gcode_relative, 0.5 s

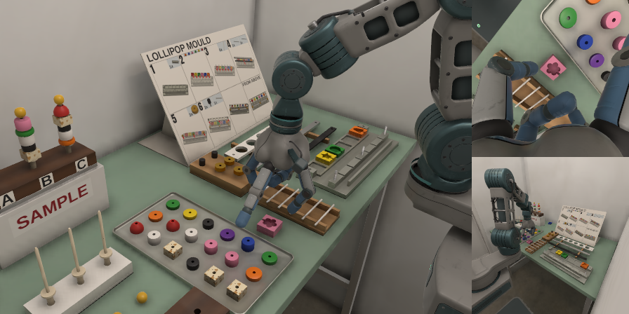R 477 160 926, -1 4 -100, 100 10 0, 59, tips 0 -39 158, 129 0 133, 0 39 158, 23 0 99. Base. Camera 125 749 1434, 52 -67 -52, -77 -63 4

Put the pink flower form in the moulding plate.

G91 G1 X-1.0 Y9.9 Z-34.2 A0.4 B0.0 C0.9 S58.5
